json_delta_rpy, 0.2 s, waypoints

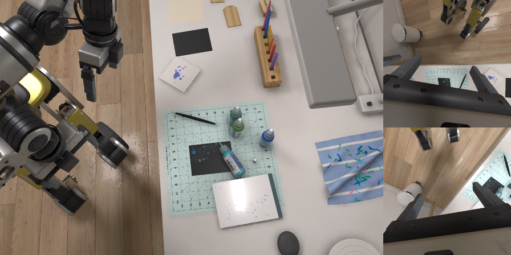R 340 25 283, 0 0 -100, 0 100 0, 110. L 249 210 291, 2 -36 -93, -39 86 -34, 110. Camera 680 70 990, -25 24 -94, 77 64 -4

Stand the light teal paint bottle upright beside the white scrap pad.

{"right": {"position": {"x": 0.0, "y": -0.1, "z": 0.1}}, "left": {"position": {"x": 13.9, "y": -18.6, "z": 15.7}, "rotation": {"roll": -12.9, "pitch": 5.6, "yaw": 12.9}}}
